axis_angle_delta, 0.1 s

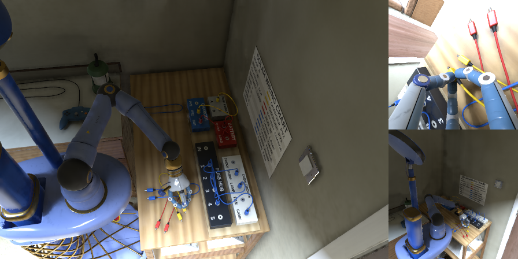R 430 -69 843, 13 -59 -80, -17 78 -61, 5, tips 0 -5 142, 12 5 144, -12 5 144. Base. Camera 350 -536 2098, 12 55 -83, 99 -15 4

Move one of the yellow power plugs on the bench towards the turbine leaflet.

gripper: 0.1; thumb: 0.0 0.9 -0.5; index: -2.2 -0.9 -1.4; middle: 2.2 -0.9 -1.4
base: 0.0 0.0 0.0
